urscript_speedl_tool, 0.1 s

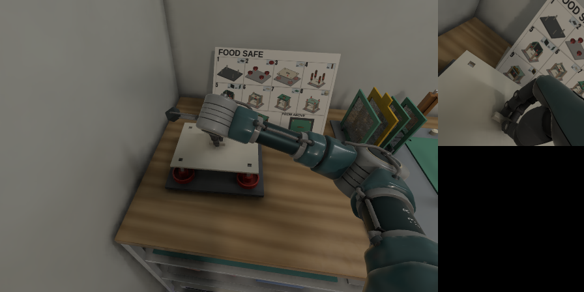R -7 453 444, -2 100 6, 15 -5 99, 1, tips 14 38 124, 23 54 126, 5 55 125, -11 43 56, -22 42 51. Base. Head -7 47. Camera 561, 0 73 68, 100 0 0

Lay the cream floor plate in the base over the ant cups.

speedl(in_tool([0.002, 0.008, 0.005, 0.00, 0.00, 0.00]), a=5)
rq_move(255)
set_thumb([0.000, 0.000, 0.000])
set_index([0.000, 0.000, 0.000])
set_middle([0.000, 0.000, 0.000])
set_ring([0.000, 0.000, 0.000])
set_little([0.000, 0.000, 0.000])
set_base([0.000, 0.000, 0.00])
set_head([0.00, 0.00])
